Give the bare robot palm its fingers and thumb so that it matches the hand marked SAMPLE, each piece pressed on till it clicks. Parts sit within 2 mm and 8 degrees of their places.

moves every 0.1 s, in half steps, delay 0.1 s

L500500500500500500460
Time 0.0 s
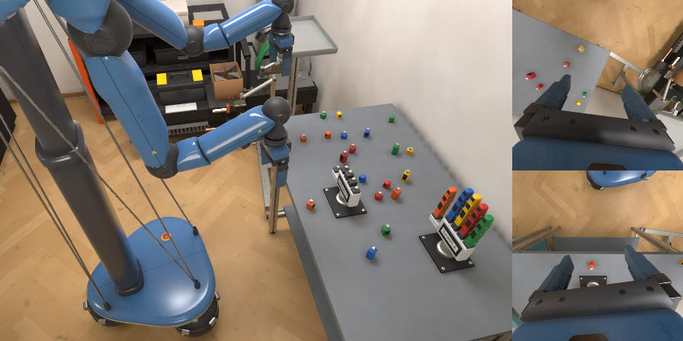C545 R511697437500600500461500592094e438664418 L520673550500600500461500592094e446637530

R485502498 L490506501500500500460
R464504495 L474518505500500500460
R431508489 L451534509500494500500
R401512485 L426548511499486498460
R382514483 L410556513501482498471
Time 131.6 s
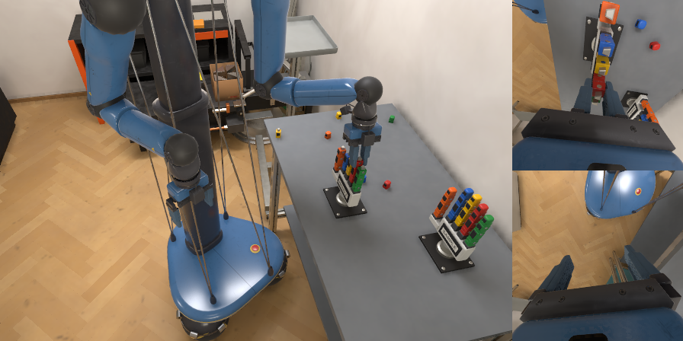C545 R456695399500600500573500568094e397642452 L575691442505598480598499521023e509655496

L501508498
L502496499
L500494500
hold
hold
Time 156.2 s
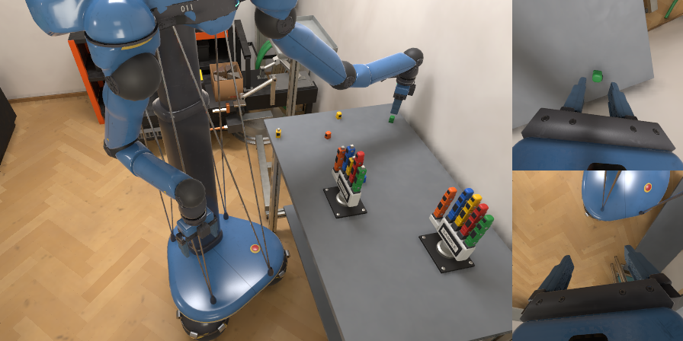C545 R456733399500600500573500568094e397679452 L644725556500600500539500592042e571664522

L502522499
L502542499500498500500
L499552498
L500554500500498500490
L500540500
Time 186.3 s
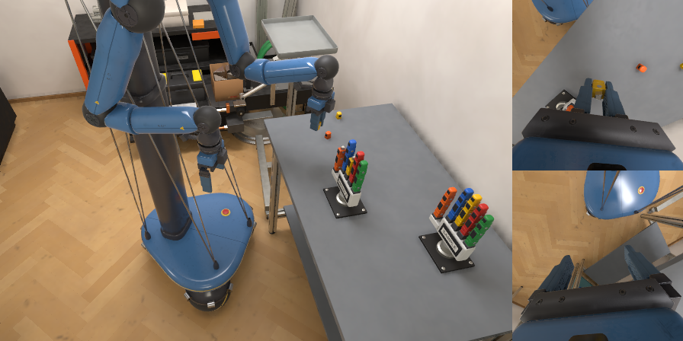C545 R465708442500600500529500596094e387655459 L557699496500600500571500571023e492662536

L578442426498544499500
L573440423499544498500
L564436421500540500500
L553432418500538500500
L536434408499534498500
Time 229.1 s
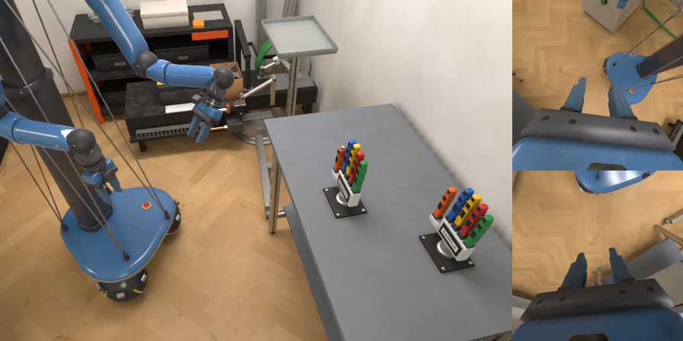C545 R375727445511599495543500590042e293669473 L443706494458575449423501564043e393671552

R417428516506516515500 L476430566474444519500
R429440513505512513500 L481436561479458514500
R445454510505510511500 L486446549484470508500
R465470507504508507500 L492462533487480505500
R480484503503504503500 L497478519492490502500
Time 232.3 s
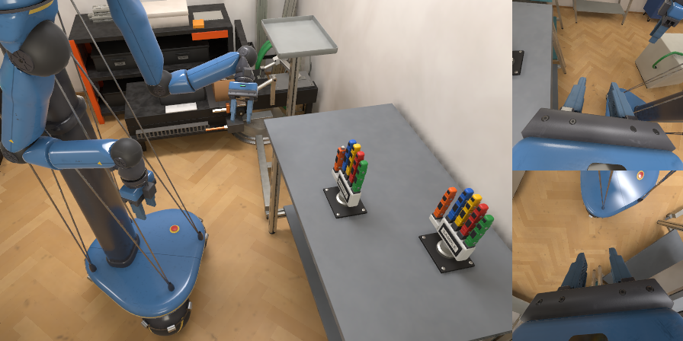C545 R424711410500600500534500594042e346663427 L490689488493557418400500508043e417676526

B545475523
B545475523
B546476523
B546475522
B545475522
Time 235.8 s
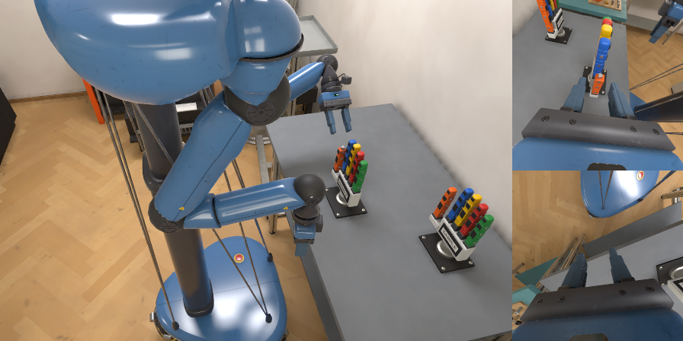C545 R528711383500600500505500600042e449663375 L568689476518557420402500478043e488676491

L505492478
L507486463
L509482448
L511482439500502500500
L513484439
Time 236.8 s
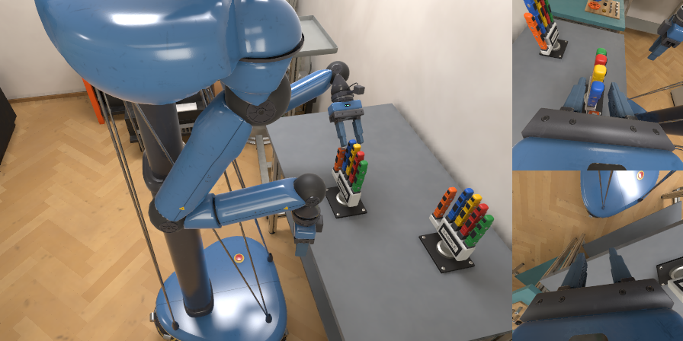C545 R528711383500600500505500600042e449663375 L573683455517557420402500479043e489676488

hold
hold
L501498502500500500492
hold
L500500500
hold
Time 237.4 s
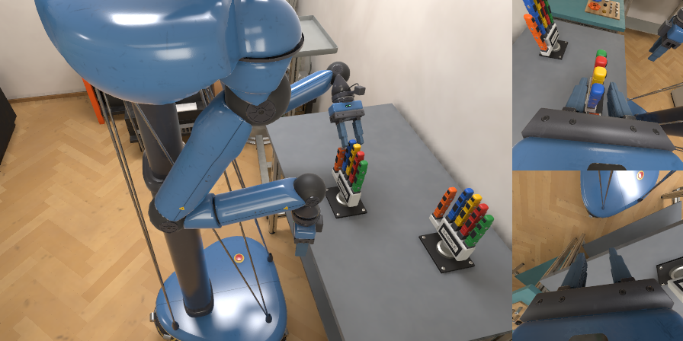C545 R528711383500600500505500600042e449663375 L573683454517557420402500479035e489676488

hold
hold
hold
hold
L498500501500500500466
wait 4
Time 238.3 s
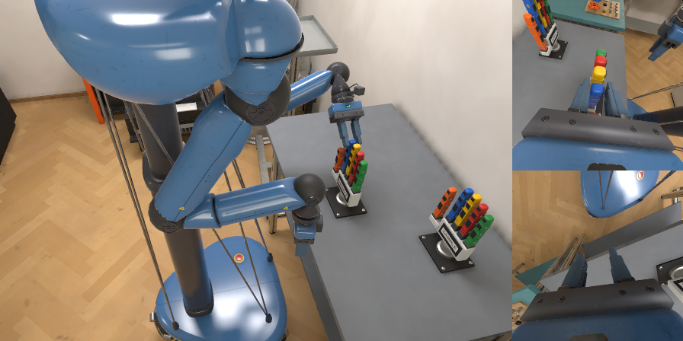C545 R528711383500600500505500600042e449663375 L572684454517557420402500479023e488676488

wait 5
L500498500
L501496502
hold
L499494502
hold
L499492502
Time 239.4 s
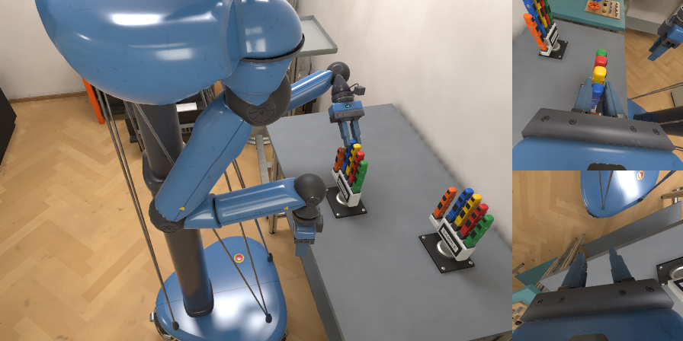C545 R528711383500600500505500600042e449663375 L573684454517558420402500479023e488676488

hold
hold
hold
L499490502
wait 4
L497488503
hold
hold
L498502501
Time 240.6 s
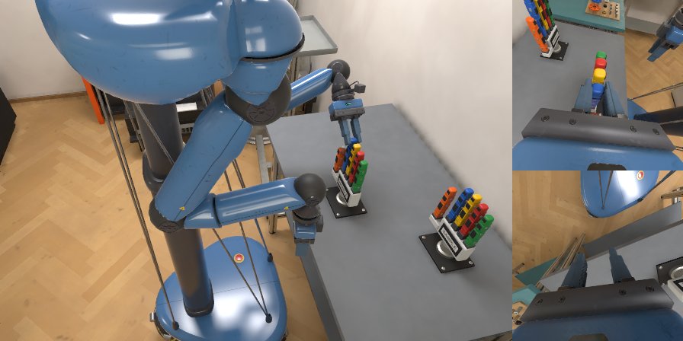C545 R528711383500600500505500600042e449663375 L572682455517557420402500479023e489676488

hold
hold
L500500500
hold
hold
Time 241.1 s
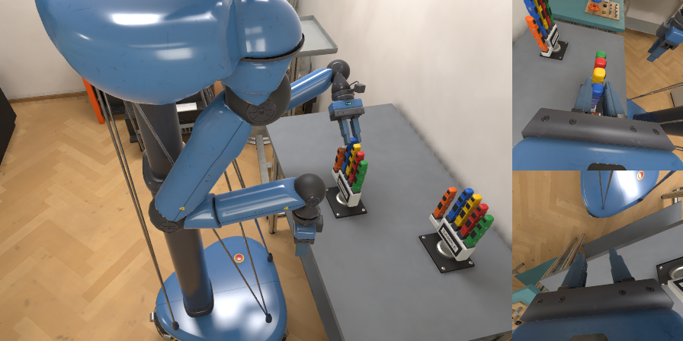C545 R528711383500600500505500600042e449663375 L573682455517557420402500479023e489676488

L499480504
L499462511
L496464530498498499500
L496480549496496499500
L506522556
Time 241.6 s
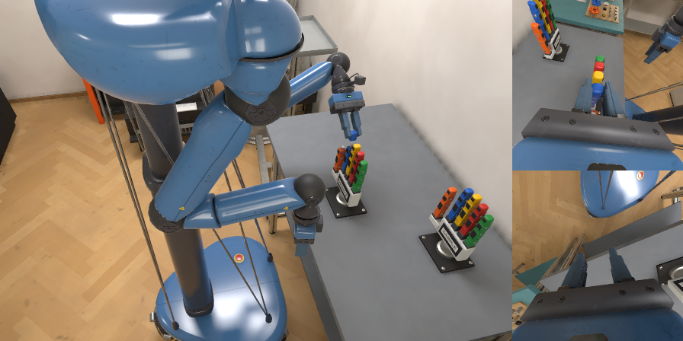C545 R528711383500600500505500600042e449663375 L572675460518556419402500478023e491676490

L519566557
L530594550
L538606542
L539612537504500499500
L538614535
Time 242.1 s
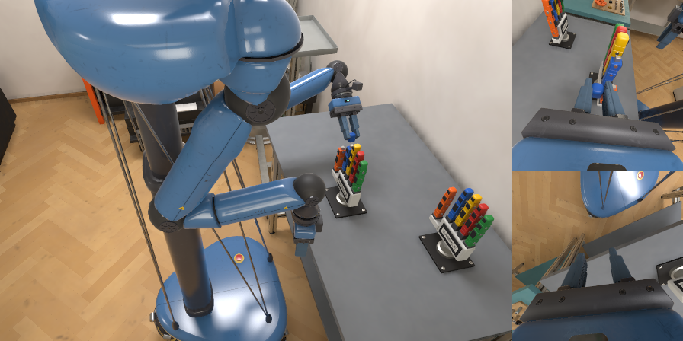C545 R528711383500600500505500600042e449663375 L579697473518555419402500478023e495675493

L535616532504500501500
L530616529504502501500
L523604523
L517588516
L510562508
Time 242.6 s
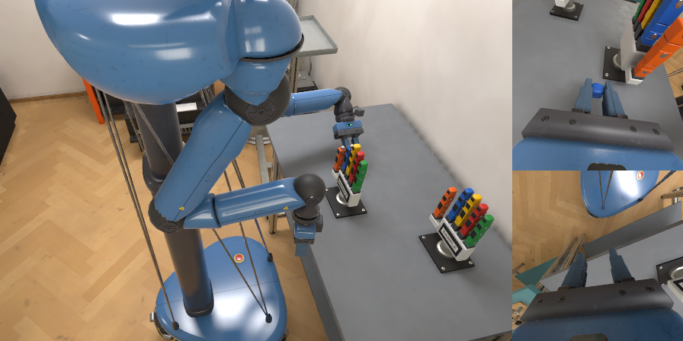C545 R528711383500600500505500600042e449663375 L587727481517556419402500480023e508670499

L503536503
L500520500
L500512500
L500508500
hold
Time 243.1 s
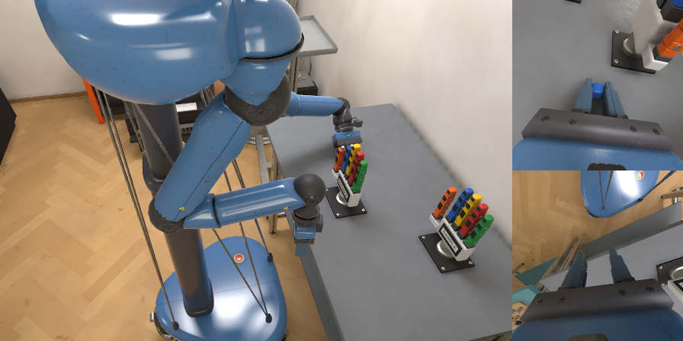C545 R528711383500600500505500600042e449663375 L588736482517557420402500479023e511668501

L500502500
hold
hold
L500502500501500502520
hold
hold
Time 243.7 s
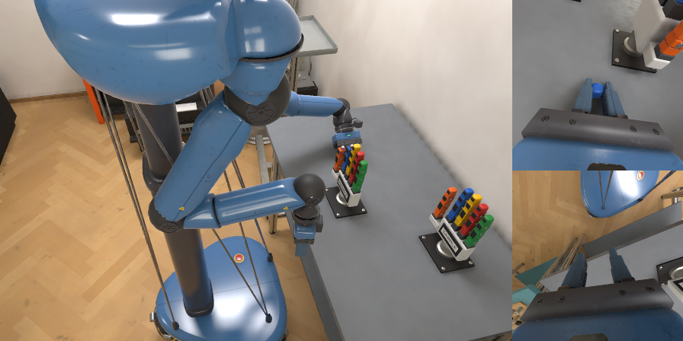C545 R528711383500600500505500600042e449663375 L588736482517557420402500479023e512668501

hold
hold
hold
L499490502
L497474511
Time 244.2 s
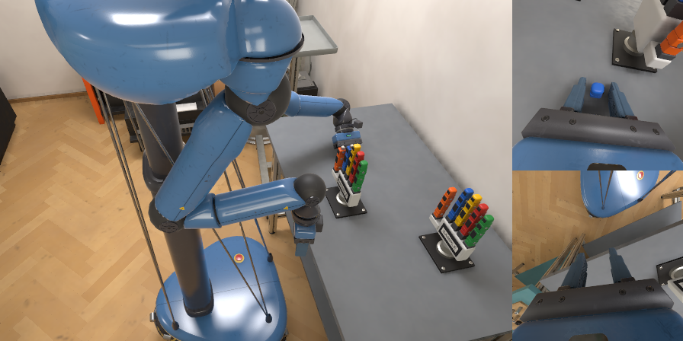C545 R528711383500600500505500600042e449663375 L588736482517557420402500479043e511668501

L496462516498500499500
L497454511491498496500
L493458496480498495500
L485470473467498494500
L462472465456498491500
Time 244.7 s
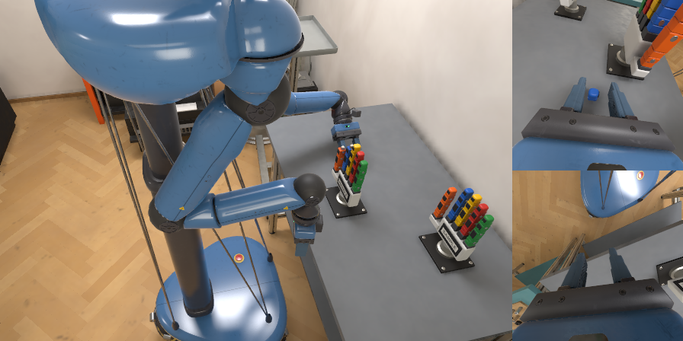C545 R528711383500600500505500600042e449663375 L586725482520545413402500478043e507670501

L425462474445500488500
L413458477445502488500
L427464467454504489500
L455476464469502492500
L481490468484502496500
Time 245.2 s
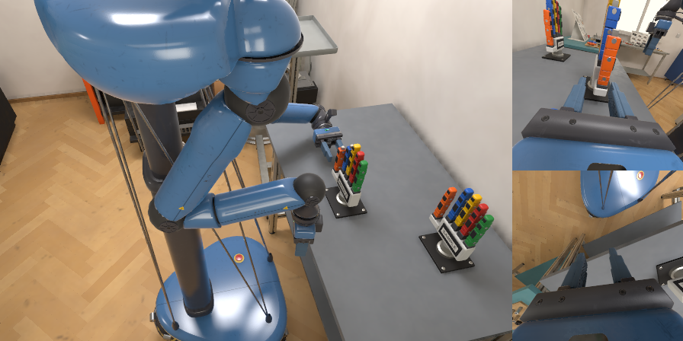C545 R528711383500600500505500600042e449663375 L568716473521502402402500479043e496674497

L496496478
hold
hold
L500500500
hold
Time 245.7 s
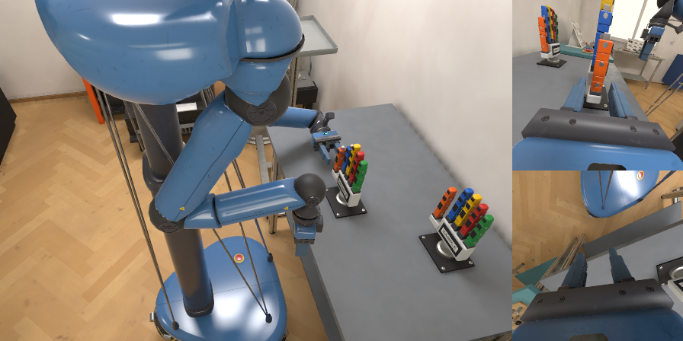C545 R528711383500600500505500600042e449663375 L568716471520500402402500480043e495674496

hold
hold
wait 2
L502500499
hold
hold
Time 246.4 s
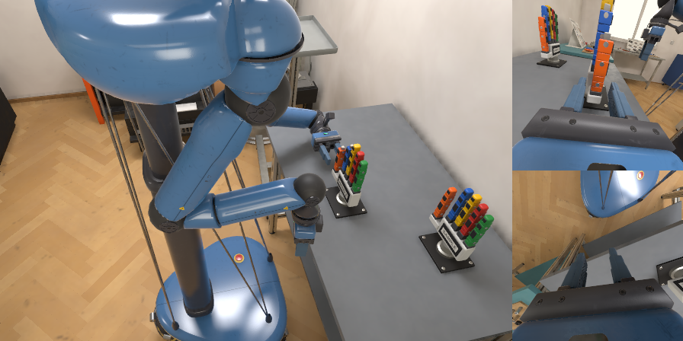C545 R528711383500600500505500600042e449663375 L568716470520500402402500480043e496674496

hold
L501500489
L504500476
L505498472
L506498474500498500492
L504500482
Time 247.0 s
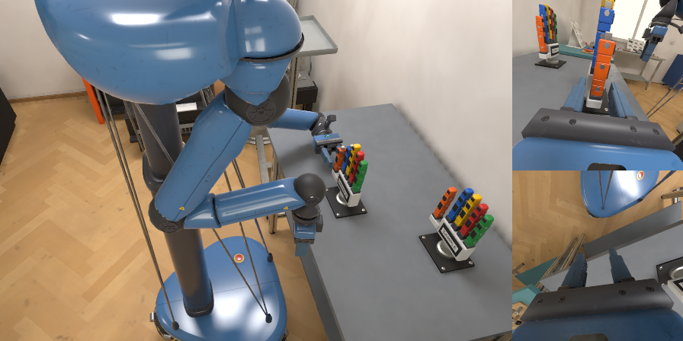C545 R528711383500600500505500600042e449663375 L569716466521500402402500479043e494675494

L502500491
hold
L499500498
L500500500500500500466
L500500500
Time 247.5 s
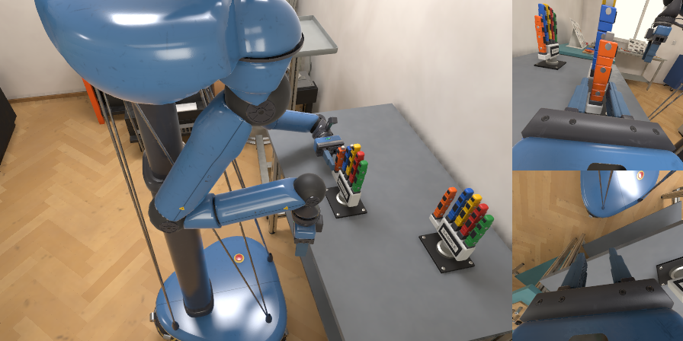C545 R528711383500600500505500600042e449663375 L569716464521500402402500479028e494675493

L500500500500500500500
hold
hold
hold
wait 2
L500498500
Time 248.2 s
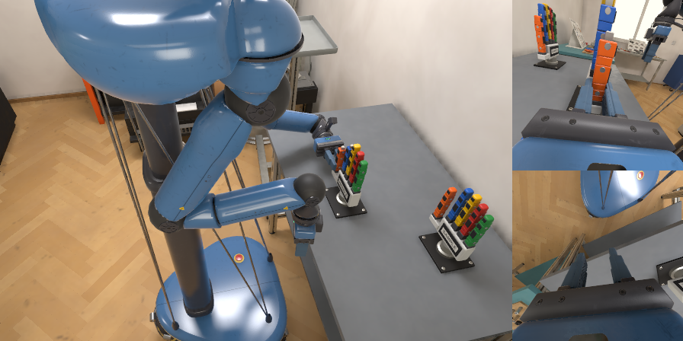C545 R528711383500600500505500600042e449663375 L569716464521500402402500479022e494675494

L500496500
L500494500
hold
hold
L500492500
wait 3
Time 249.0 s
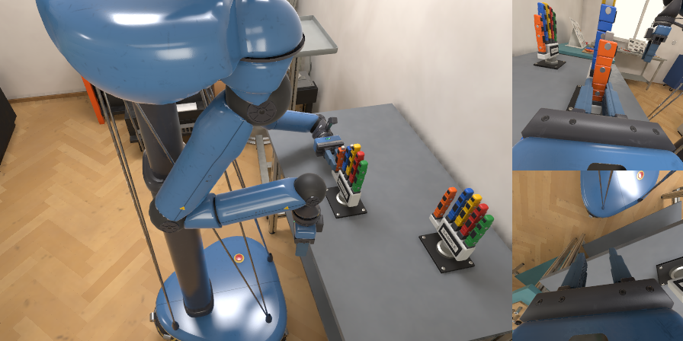C545 R528711383500600500505500600042e449663375 L569716464521501402402500479022e493675493

L500490500
hold
hold
hold
hold
hold
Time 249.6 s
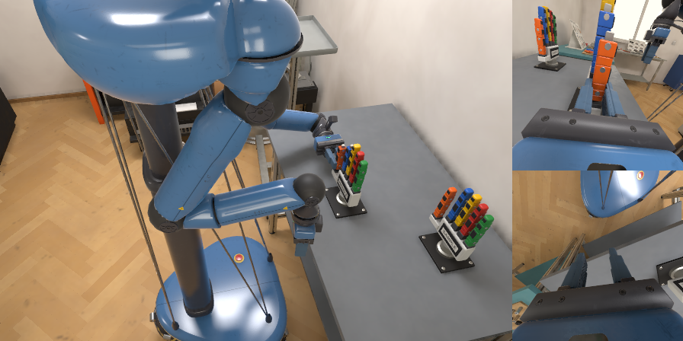C545 R528711383500600500505500600042e449663375 L569714464521500402402501479022e493675493

hold
hold
R514506505501508502500 L500496500
R534516512501518504500 L500490500
R559528522503534510500 L500484500
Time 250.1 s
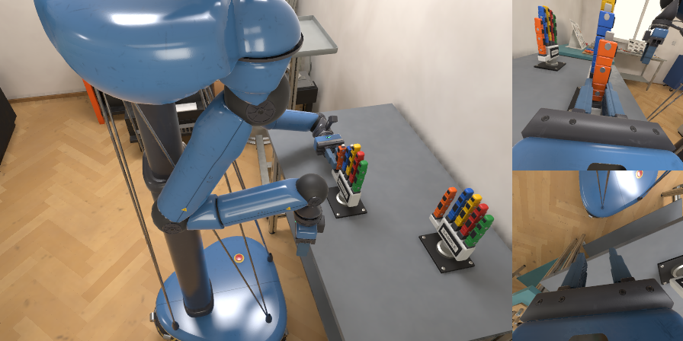C545 R532713384499600500511500599042e454666375 L569714464521500402402500479022e493675493

R582538528504548514500 L500476500
R596542535507554517500 L500472500
R597542539509556520500 L500470500
R598538541512558522500 L500466500
R599534544518560522500 L498462501
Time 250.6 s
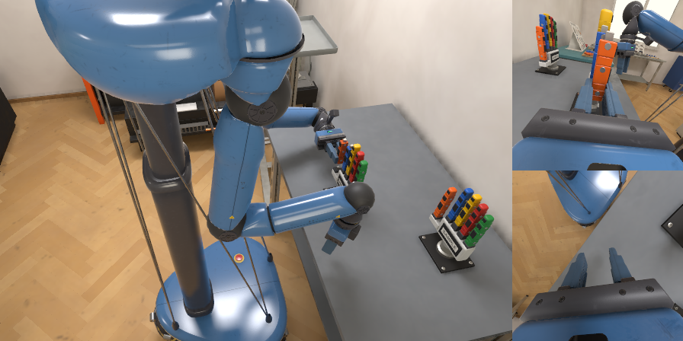C545 R557724394484598511559500581042e488677379 L569706464521501402402500479022e489676491

R600530550527562526500 L498458499
R597522555536562528500 L500452500
R585506556549558529500 L500448500
R566488555561550529500 L500446500
R534462551572536529500 L498444501
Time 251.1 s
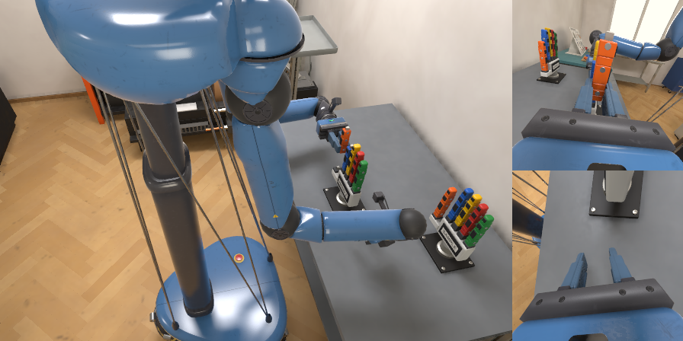C545 R581728409475577559592500538042e516675379 L569693464521501402402500479022e485677490

R506440546579524527500 L498444499
R489428546583518524500 L502446491
R482426550580514520500 L506450482
R482438556566510516500 L511462470
R482456558548506510500 L515476461
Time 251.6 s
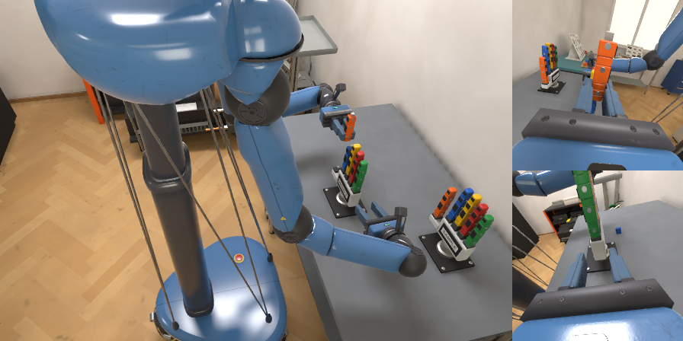C545 R580710423477513597597501523042e519675377 L571679460521501402402500479022e484677489

R486476547528504505500 L514490465
R489492530 L508498477
R493498514 L503500489
R497500505502502499500 L501500496
hold
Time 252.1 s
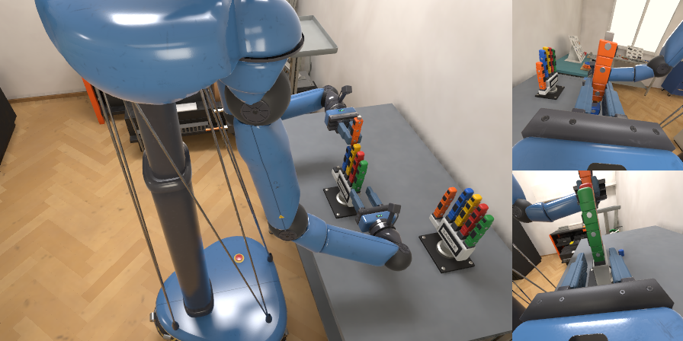C545 R578707430479500598598500521042e517675379 L573678454521500402402500479022e484677488

hold
hold
L500506500
L500512500
L501512502
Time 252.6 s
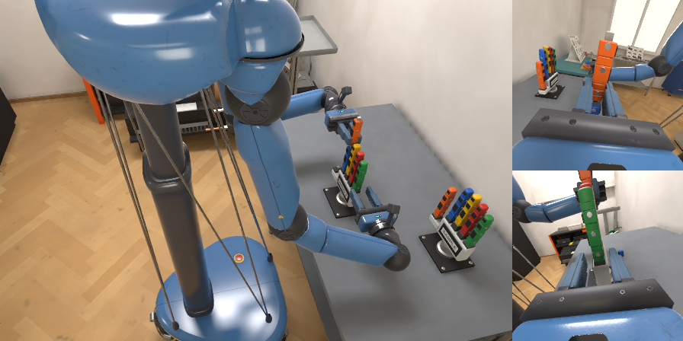C545 R578708430480500598598500520042e517675379 L573680454521500402402500479022e484677488

L501510502
L498504501
L496502501
L498502499
L501502496
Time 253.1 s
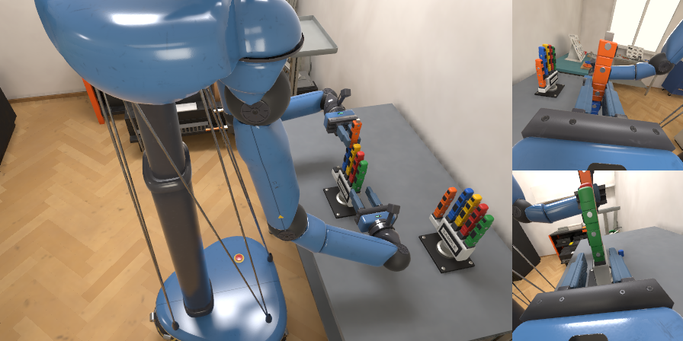C545 R578708430480500598598500520042e517675378 L573681454521500402402500479022e484677488

L501506498
L501510502
hold
hold
L500502500
hold
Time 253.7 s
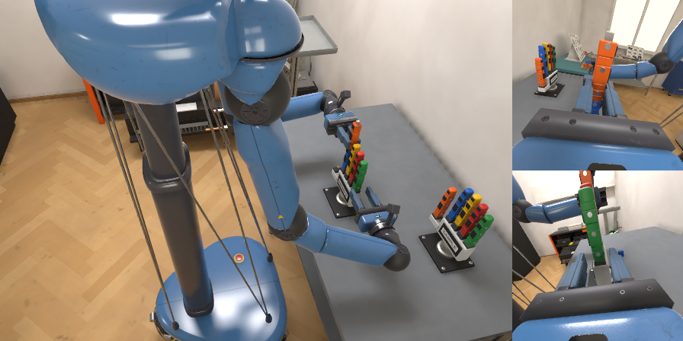C545 R578708430480500598598500520042e517675378 L573682454521500402402500479022e484677488

hold
L500506500
L500510500
L500512500
L500514500
hold
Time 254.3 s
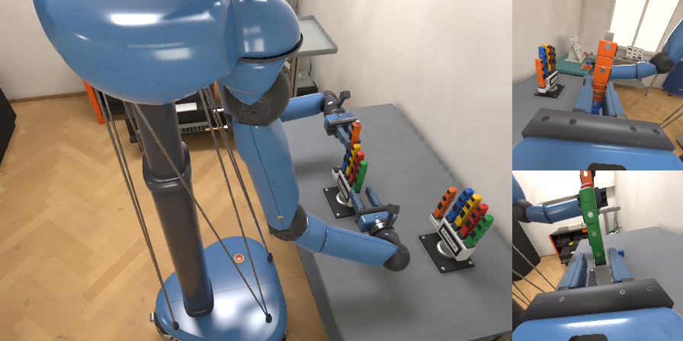C545 R577707430480500598598500520042e517675379 L573683454521499402402501479022e484677488

hold
L499504498
L499498498
hold
L500498500
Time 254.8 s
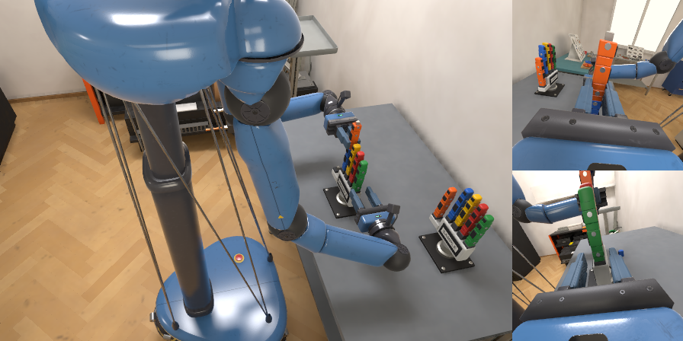C545 R578708430480500598598500520042e517675378 L573683454521500402402500479022e484677488

hold
hold
hold
L500492500
L500486500
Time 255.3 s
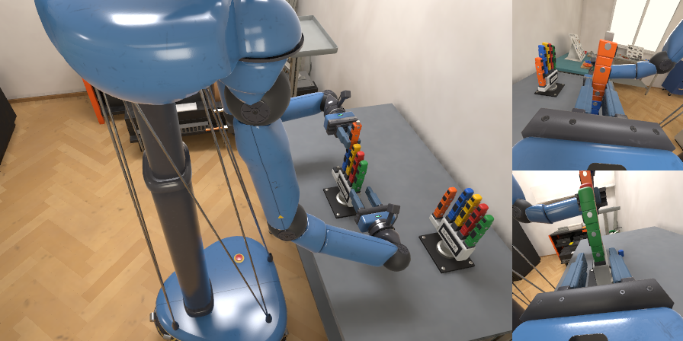C545 R578708430480500598598500520042e517675378 L573682454521500402402500479022e484677488

L500484500
L500484500
hold
hold
L500504500
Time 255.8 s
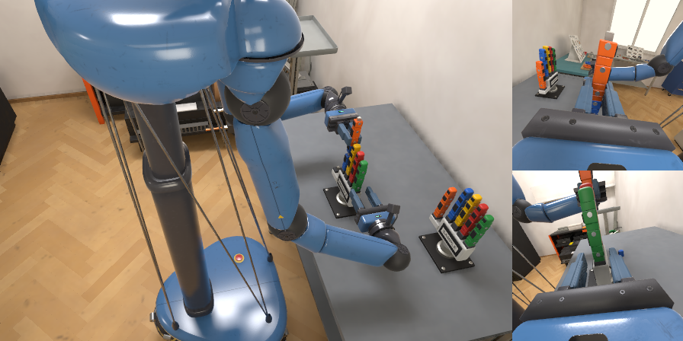C545 R578708430480500598598500520042e517675378 L573679454521500402402500479022e484677488

L500508500
L500510500
L500508500
L498504501
L497504503
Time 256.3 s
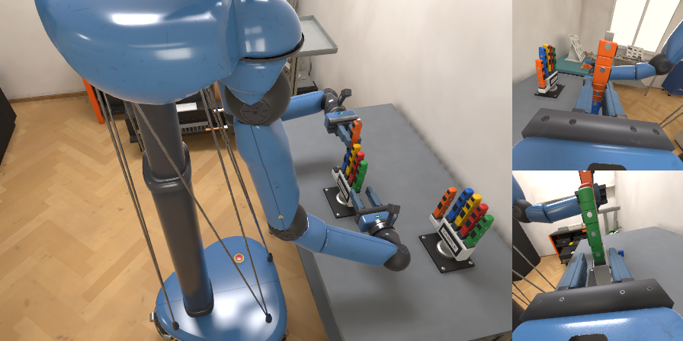C545 R578707430480500598598500520042e517675378 L573681454521500402402500479022e484677488

L498502499
L501502496
R500498500 L499506498
L500510500
hold
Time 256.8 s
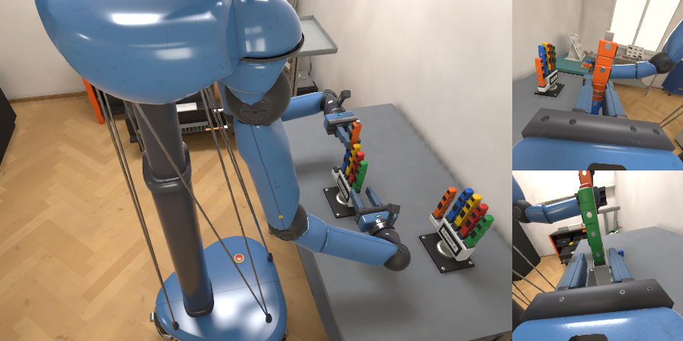C545 R578707430480500598598500520042e517675379 L573683454521500402402500479022e484677488

L500504500
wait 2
L500506500
L500508500
L500510500
L500512500
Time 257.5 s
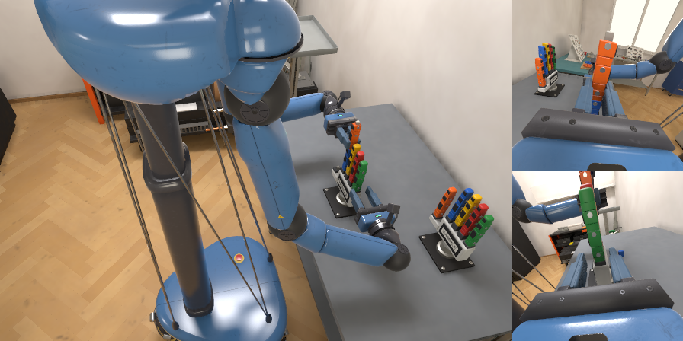C545 R578707430480500598598500520042e517675379 L573683454521499402402501479022e484677488

hold
hold
L499504498
L499498498
hold
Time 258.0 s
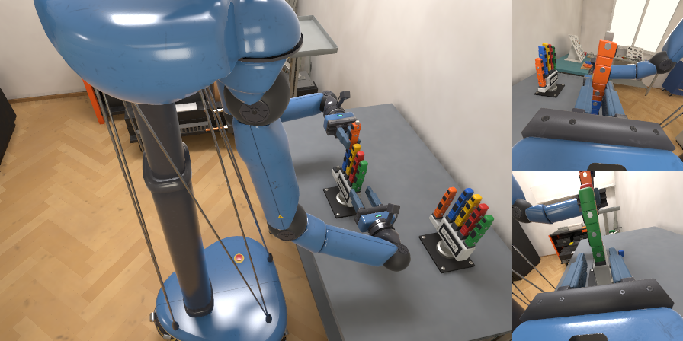C545 R578707430480500598598500520042e517675379 L573683454521500402402500479022e484677488

L500498500
hold
hold
hold
hold
L500504500
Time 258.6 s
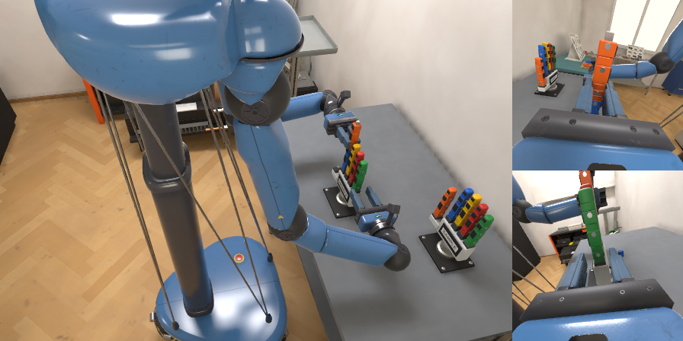C545 R578707430480500598598500520042e517675378 L573682454521500402402500479022e484677488

L500510500
L500510500
L500512500
hold
hold
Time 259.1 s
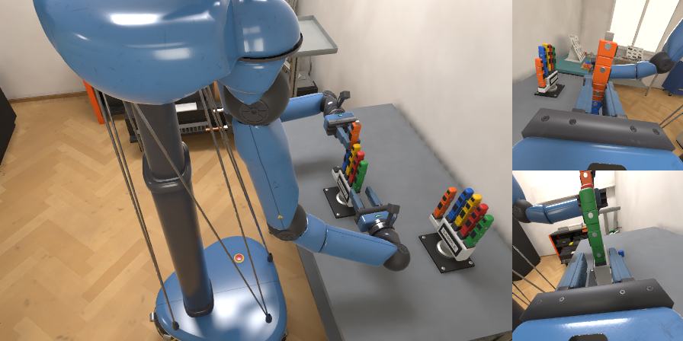C545 R577707430480500598598500520042e517675378 L573683454521499402402501479022e484677488

hold
L499514498
hold
hold
L500514500
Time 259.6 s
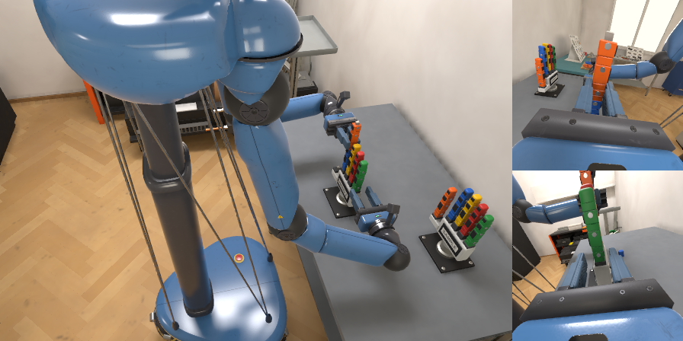C545 R577707430480500598598500520042e517675379 L573683454521499402402501479022e484677488

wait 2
L499508498
L499502498
L500498500
L500496500
hold
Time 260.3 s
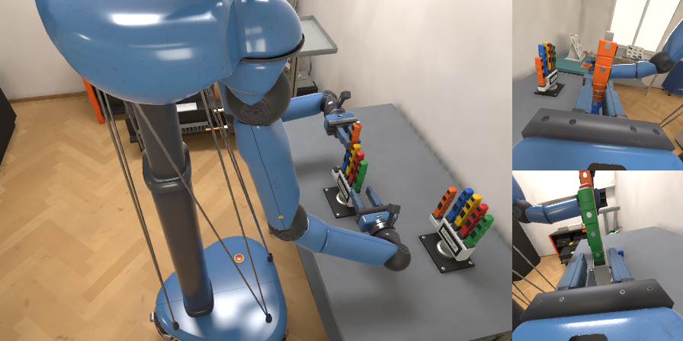C545 R578707430480500598598500520042e517675378 L573683454521500402402500479022e484677488

hold
hold
R497500505500498500500 L500496500500500500520
R497500511
R496500518
R495500522
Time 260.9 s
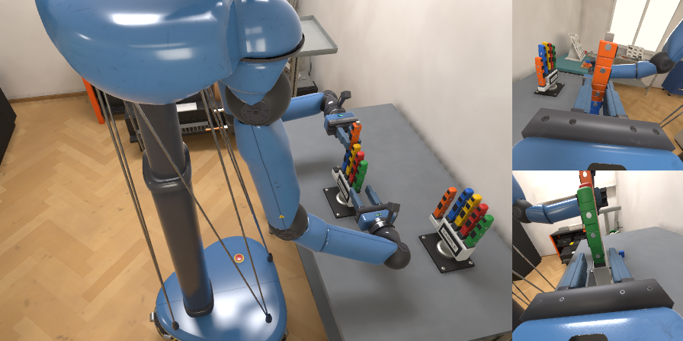C545 R577707432479500598598500521042e517675379 L573682454521500402402500479039e484677488

R495500522
R495500520499500498492 L498504501
R498500515 L499516502
R498500509 L498532507
R499500504 L498558507
